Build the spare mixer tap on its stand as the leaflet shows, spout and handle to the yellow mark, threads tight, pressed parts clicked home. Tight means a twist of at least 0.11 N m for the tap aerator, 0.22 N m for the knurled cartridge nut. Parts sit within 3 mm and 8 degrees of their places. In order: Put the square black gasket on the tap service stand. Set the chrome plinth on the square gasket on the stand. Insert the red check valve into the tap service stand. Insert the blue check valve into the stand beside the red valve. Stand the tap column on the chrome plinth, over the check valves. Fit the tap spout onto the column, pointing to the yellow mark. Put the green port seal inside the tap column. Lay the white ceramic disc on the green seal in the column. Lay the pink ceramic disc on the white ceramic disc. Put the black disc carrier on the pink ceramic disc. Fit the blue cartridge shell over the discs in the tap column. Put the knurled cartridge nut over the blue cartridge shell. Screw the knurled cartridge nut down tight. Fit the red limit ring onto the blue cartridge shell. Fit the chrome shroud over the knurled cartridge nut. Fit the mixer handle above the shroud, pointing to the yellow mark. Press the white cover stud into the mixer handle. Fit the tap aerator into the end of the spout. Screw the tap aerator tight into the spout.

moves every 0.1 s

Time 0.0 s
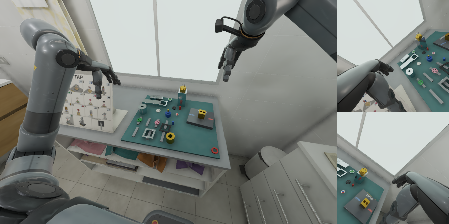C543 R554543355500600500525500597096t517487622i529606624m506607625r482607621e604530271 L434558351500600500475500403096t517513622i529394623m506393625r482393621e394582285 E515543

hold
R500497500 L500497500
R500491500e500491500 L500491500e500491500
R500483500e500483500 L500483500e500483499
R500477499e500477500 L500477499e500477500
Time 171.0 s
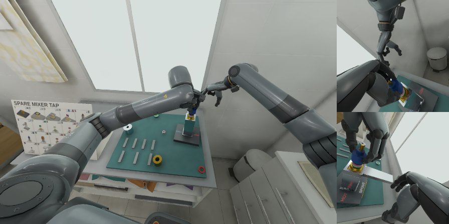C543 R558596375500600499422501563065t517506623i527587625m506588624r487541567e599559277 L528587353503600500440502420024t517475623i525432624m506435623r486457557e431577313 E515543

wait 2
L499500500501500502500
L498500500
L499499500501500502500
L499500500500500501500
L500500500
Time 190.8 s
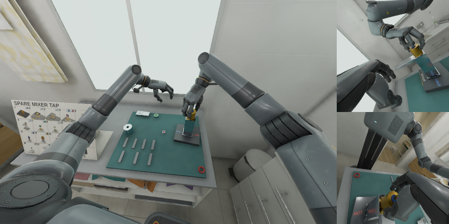C543 R529594351500600499427499432049t517514624i526579625m506580624r487540566e576554290 L494594384534594505407535488047t517485624i526422625m506422625r487459566e417581305 E515543

R500500499500501499500t500503500i500497500m500497500
R500500499500502499500t500505500i500495500m500495500
R501500500500502500500
Rt500505500i500495500m500495500
R500500500500501500500t500499500i500495500m500495500
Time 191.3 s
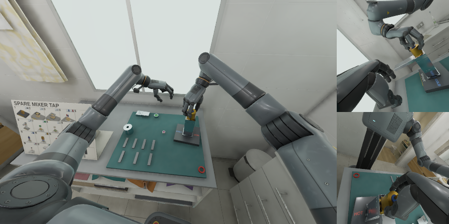C543 R529594351501600499425500434041t517517624i526574625m506575625r487540566e576555290 L494594384534594505407535488047t517485624i526422625m506422625r487459566e417581305 E515543

R499500499500504500500i500495500m500501500
R499500499500519500500i500495500m500501500e521504492
R500501500500535500500t500502500i500500499m500499500
R501501500500545500500t501514498i500496499m500493499r500500499
R500500500501549501500t502525495i499491498m500488497r500500497
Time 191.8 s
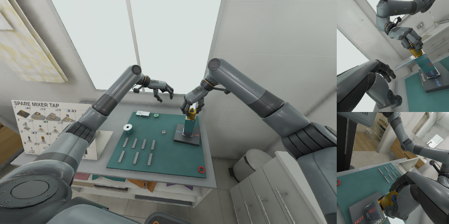C543 R529594351501600498402501482035t517520623i526570624m506573625r487540566e589558284 L494594384534594505407535488047t517485624i526422625m506422625r487459566e417581305 E515543

R499499500501551501500t503530492i499486497m500485495
R498499500501552500500r500500497e535503472
R498500500501552500500t503528492i499485496m500483494r500500497
R499500500501551501500r500500497
R500500501501551501500i499485496r500500497
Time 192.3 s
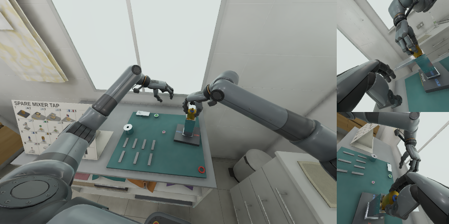C543 R528594351500600498429501570032t517522623i525568624m506573625r487540561e605560271 L494594384535594505407535488047t517485624i526422625m506422625r487459566e417581306 E515543

R500500501501551500500r500500497
R500500502501552500500
R500500502501552500500r500501498
R501500502500552500500
R501500501500551500500e470502524
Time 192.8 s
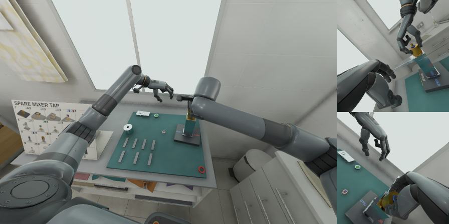C543 R528594352499600499517501599032t517521623i525568624m506572625r487541558e600563275 L494595384534594505407535488047t517485624i526422625m506422625r487459566e417581305 E515543

R501500501500547499500r500501499
R501500500501541499500
R500500499501525499500
hold
hold
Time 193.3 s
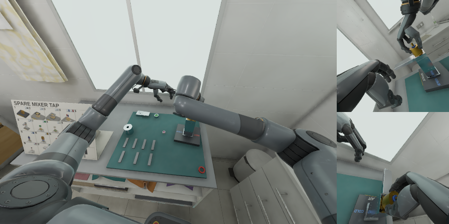C543 R528594352500600500561500579032t517522623i525568624m506572625r487542557e588564283 L494595384534594505407535488047t517485624i526422625m506422625r487459566e417581305 E515543

hold
R501499499
hold
hold
R501499499500498500500t501516496i499492498m500490497
R501499499500497500500t500502500i500499500m500499500
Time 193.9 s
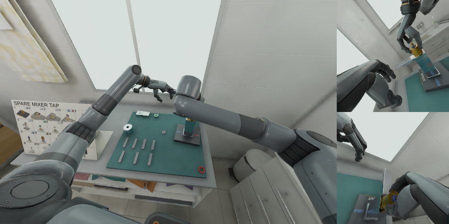C543 R528594352500600500560500580033t517521623i525568624m506573625r487542557e588564283 L494594384534594505407535488047t517485624i526422625m506422625r487459566e417581305 E515543

R500499500500497500500t500499500i500501500m500501500
R500500500500494500500t500499500i500502500m500502500e505497498
R500500499500481500500t499499500i500502500m500502500
R500500498500466500500t499498500i500502500m500503500
R501500498500456501500t499493500i501508500m500507500r500499503e533494478
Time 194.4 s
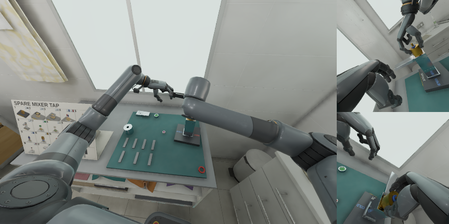C543 R528594352501600499527500596040t517517624i526572625m506576625r487542557e595563279 L494594384535594505407535488047t517485624i526422625m506422625r487459566e417581305 E515543

R501500498500450501500r500499505
R500500498500448501500m500503500r500499505
R499499498500448501500t500499500m500499500r500499506
R500499499500449501500t501501500i500501500
R501499499500449501500r500500504
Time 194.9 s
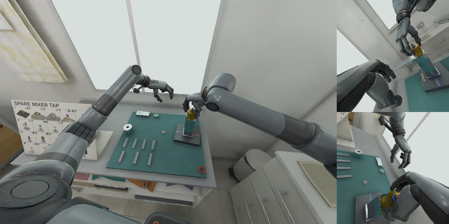C543 R528594351501600499438502578050t517513624i526579625m506580625r487540565e606560270 L494594384534594505407535488047t517485624i526422625m506422625r487459566e417581305 E515543

R501498500500448501500
R500498500500448501500t500501500
R500499499499448501500
R500499499499448501500
R500499500500448501500
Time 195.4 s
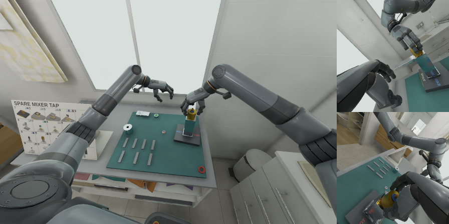C543 R529594351501600499400501493049t517514624i526579625m506579625r487540567e597558278 L494594384534594505407535488047t517485624i526422625m506422625r487459566e417581305 E515543

R500499500500449501500
R500499499499452500500
R499499499499458500500
R499499500499475500500
R499499500500491500500
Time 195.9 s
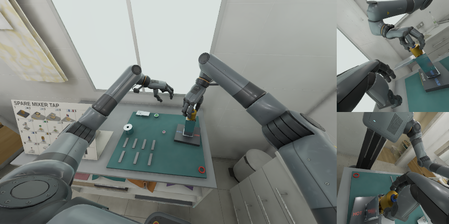C543 R529594351500600498426499433049t517514624i526579625m506579625r487541567e577554289 L494595384534594505407535488047t517485624i526422625m506422625r487459566e418581305 E515543

hold
R501500499
hold
hold
R499500500500501499500t500503500i500497500m500497500
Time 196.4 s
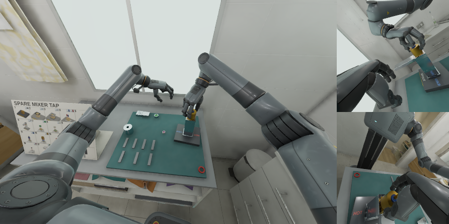C543 R529594351500600499427499432049t517514624i526579625m506579625r487541567e576554290 L494594384534594505407535488047t517485624i526422625m506422625r487459566e417581305 E515543

R500500500500502500500t500505500i500495500m500494500
R501500499500502500500
Rt500505500i500495500m500494500
R500500500500501500500t500499500i500495500m500494500
R499500500500504500500t500499500i500495500m500499500
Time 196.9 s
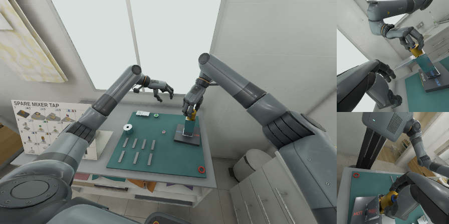C543 R529594351501600499424500435039t517517624i526572625m506573625r487541567e577554289 L494594384534594505407535488047t517485624i526422625m506422625r487459566e417581305 E515543

R499500500500519500500t500501500i500501500m500498499e520502493
R500500500500534500500t501514498i500497499m500495498r500500499
R501500499500545500500t502526494i499492498m500489496r500500497
R500500499500550501500t504532491i499485496m500486495
R498499499501551501500t504529492m500485495r500500497
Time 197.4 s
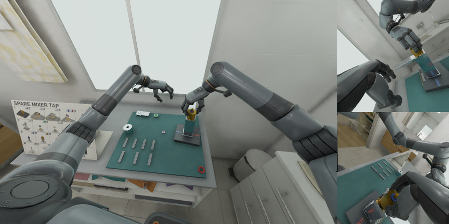C543 R529594351501600498400501501035t515520623i526572624m506571624r487541564e594558280 L494594384534594505407535488047t517485624i526422625m506422625r487459566e417581305 E515543

R498499499501551500500t505529492i499484496m500484495r500500497
R498499499500552500500r500500497
R498500499500552501500t505530491r500500497
R498500500501551501500
R498500500501551500500r500500497
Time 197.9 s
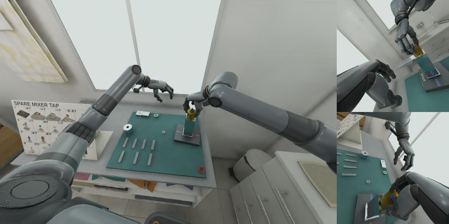C543 R528594351500600498443502582034t516520623i526571624m506571624r487541560e606558270 L494594384534594505407535488047t517485624i526422625m506422625r487459566e417581306 E515543

R498500500501552500500
R497500501501552500500
R498500501501552500500r500501498e477501521
R499500502501551499500
R499500502500547499500
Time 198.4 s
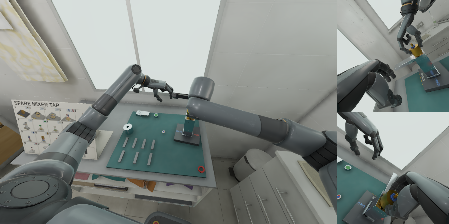C543 R528594352500600500534501594034t516520623i526571624m506571624r487541557e598560278 L494594384534594505407535488047t517485624i526422625m506422625r487459566e417581306 E515543

R499500501500541499500r500502499
R499500501501525499500
hold
hold
hold
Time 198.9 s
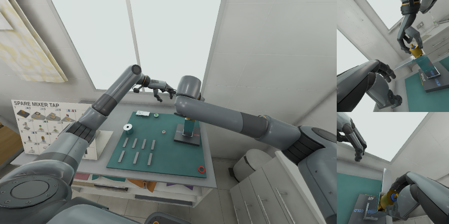C543 R528594352500600500561500580034t516520623i526571624m506571625r486543556e589561283 L494594384534594505407535488047t517485624i526422625m506422625r487459566e417581306 E515543

hold
hold
R499500501500499500500t503515497i499492499m500492498
R500500500500498500500t500501500i500499500m500499500
R500500500500497500500t500499500i500501500m500501500
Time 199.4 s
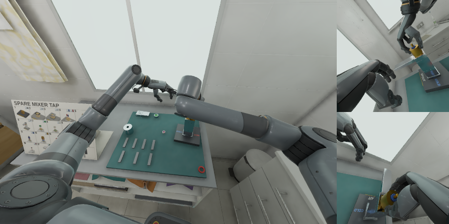C543 R528594352500600500559500581037t516518624i526572625m506571625r486543556e589561283 L494594384534594505407535488047t517485624i526422625m506422625r487459566e417581306 E515543

R500500501500495500500t500499500i500502500m500502500
R499500500500481500500t500499500i500502500m500502500
R499500499500466500500t500498500i500503500m500503500e526495484
R500500499500456500500t500495500i501506500m500507500r500498504
R500500498500451501500t501496500m500507499r500499505
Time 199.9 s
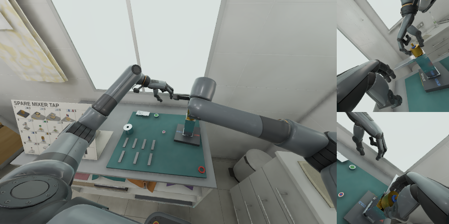C543 R528594352501600500509500600046t516514624i526577625m506578625r487542558e599559277 L494594384534594505407535488047t517485624i526422625m506422625r487459566e417581305 E515543

R501500498499449501500t501498500m500504500r500499505
R501499498500449501500r500499506e519492483
R501499499500449501500m500499500r500499505
R501499499500449501500r500499504
R501499500500448501500r500499503
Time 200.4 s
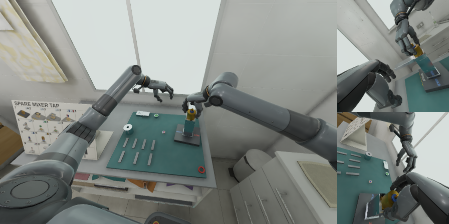C543 R528595351501600499424501564050t517513624i526579625m506579625r487541565e607557270 L494595384534594505407535488047t517485624i526422625m506422625r487459566e417581305 E515543

R501499500500448501500
R501499500499449501500
R500499499499449500500
R500499499499448500500
R500499499499449500500
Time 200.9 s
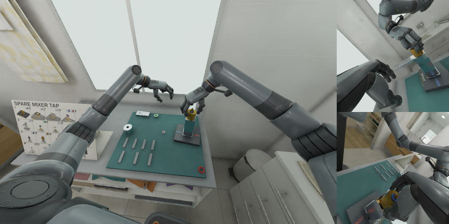C543 R529594351500600499403500474049t517513624i526579625m506579625r487540567e593557281 L494595384534594505407535488047t517485624i526422625m506422625r487459566e417581305 E515543

R500499499499452500500
R500499499499459500500
R500499499499475499500
R500499499500491499500
hold
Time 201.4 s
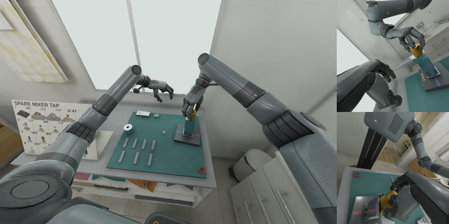C543 R529594351500600499427500432049t517513624i526579625m506579625r487540567e577553290 L494595384534594505407535488047t517485624i526422625m506422625r487459566e417581305 E515543

R501500499
hold
hold
R499500500499501500500t500503500i500497500m500497500
Rt500505500i500495500m500495500
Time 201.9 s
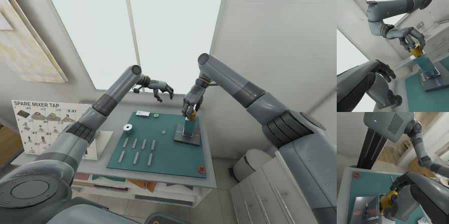C543 R529594351500600498426499433047t517514624i526578625m506578625r487540567e576553290 L494595384534594505407535488047t517485624i526422625m506422625r487459566e417581305 E515543

R500499499500502500500t500505500m500495500
Rt500505500i500495500m500495500
R500500500t500501500i500495500m500495500
R500500500500504500500t500499500i500495500m500495500
R499500500500519500500i500495500m500500499e521503492
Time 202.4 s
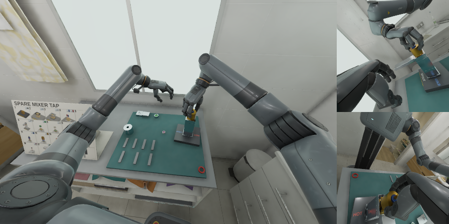C543 R529594351500600498424499436038t517517624i526571625m506572625r487540567e578554289 L494595384534594505407535488047t517485624i526422625m506422625r487459566e417581305 E515543

R500500500500535500500i500495500m500501500
R501501499500545500500t501508499i500498499m500497499r500500499
R500500499501550500500t502520496i500494498m500491498r500500497
R499500500501551500500t503531493i499490497m500485496e541502471
R499500501500552501500t503531492i499487497m500484495r500500497
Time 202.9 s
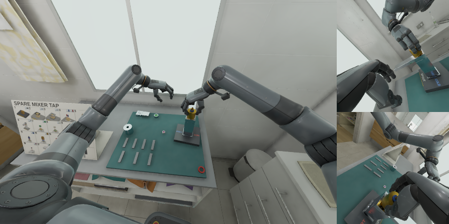C543 R528594351501600499402502520034t517520623i526569624m506573625r487540564e599557277 L494594384534594505407535488047t517485624i526422625m506422625r487459566e417581305 E515543

R499500500500550501500i499486496m500482494r500500497
R499501500501550501500i499485496r500500497
R499501501501549500500i499486496r500500497
R499501501501549500500t502529491r500500497
R499501501501550500500
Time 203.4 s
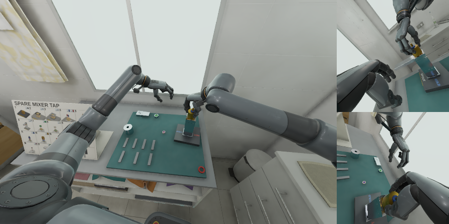C543 R528594351500600499457501590033t517520623i525568624m506572625r487540560e607555270 L494594384534594505407535488047t517485624i526422625m506422625r487459566e417581306 E515543

R500501502501550500500r500501497
R501501502500551500500
R501501502500551500500e473502523
R501500501501549499500r500501499
R501500501501543499500
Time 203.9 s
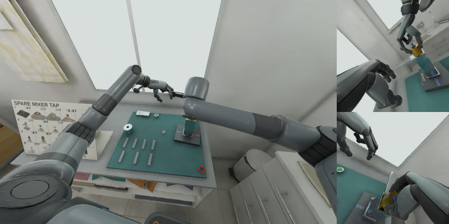C543 R528594352500600500546500589033t517520623i525568624m506572625r487541557e596557280 L494594384534594505407535488047t517485624i526422625m506422625r487459566e417581305 E515543

R501500500500528500500
R501500499500511500500
R501500499
hold
hold
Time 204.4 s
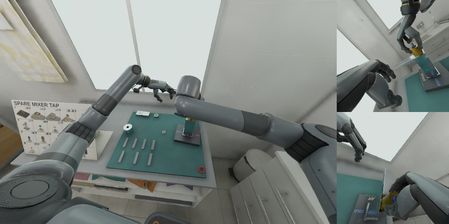C543 R528594352500600500561500579033t517520623i525568624m506572625r487542557e590558283 L494594384534594505407535488047t517485624i526422625m506422625r487459566e417581305 E515543

R500500499500498500500t501525494i499489497m500484495r500501500
R500500499500497500500t500511498i500495499m500493498
R500500499500497500500t500499500i500501500m500501500r500499500
R500500499500495500500t500499500i500501500r500499500
R500500499500481500500t500498500i500502500m500502500e516495491
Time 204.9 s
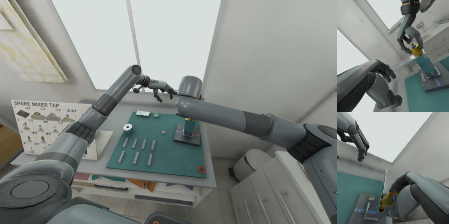C543 R528594352500600500554500584037t517518624i526570625m506574625r487541557e591558283 L494594384534594505407535488047t517485624i526422625m506422625r487459566e417581305 E515543

R500500499500466500500t500498500i500502500m500502500
R501500498500456500500t500496500i500504500m500504500
R501500498500450500500t500495500i501508500m500505500r500499505
R500499498500448501500
R500499499500448501500t499499500r500499505e519491483
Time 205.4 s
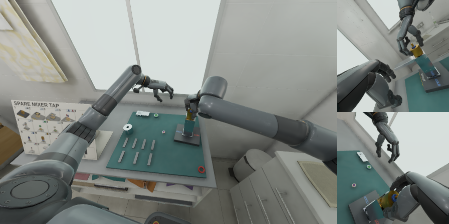C543 R528595351501600499471501596049t517513624i526578625m506579625r487540561e604557272 L494594384534594505407535488047t517485624i526422625m506422625r487459566e417581305 E515543

R501499499500449501500i500502500r500500506
R501498499500451501500
R501498499500451501500
R501498500500451502500
R500499500500450501500
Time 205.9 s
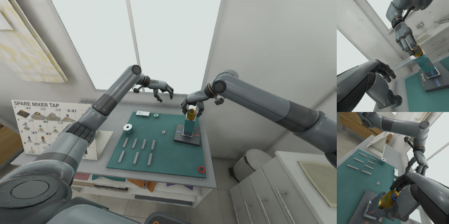C543 R529595351501600499406501535049t516514624i526579625m506580625r487541566e605554272 L494594384534594505407535488047t517485624i526422625m506422625r487459566e417581306 E515543

R500499500500449501500
R500498500499448501500
R500499500499448500500
R500499500500451500500
R500499499500456500500
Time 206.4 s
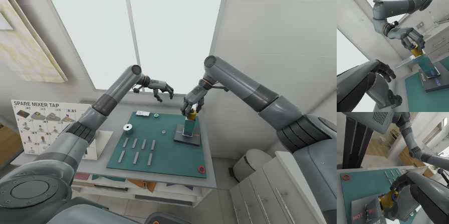C543 R529594351500600499416500446049t516514624i526579625m506580625r487541566e585554286 L494594384534594505407535488047t517485624i526422625m506422625r487459566e417581305 E515543

R500498499499471500500
hold
hold
hold
hold
